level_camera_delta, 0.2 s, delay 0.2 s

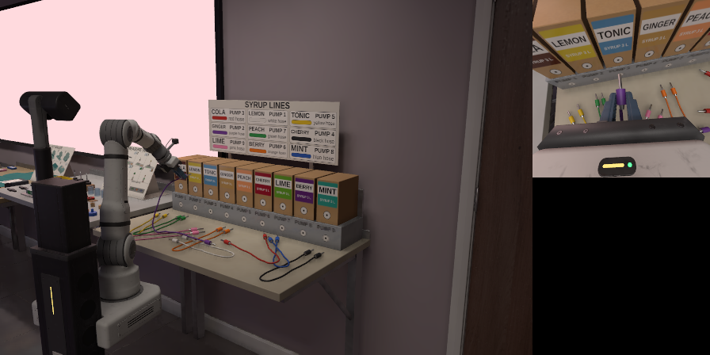R -388 397 2016, 48 74 48, 71 0 -71, 17. Base. Camera 639, 0 20 98, 100 0 0

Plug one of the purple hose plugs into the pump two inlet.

R443618561491491509483 B500500500
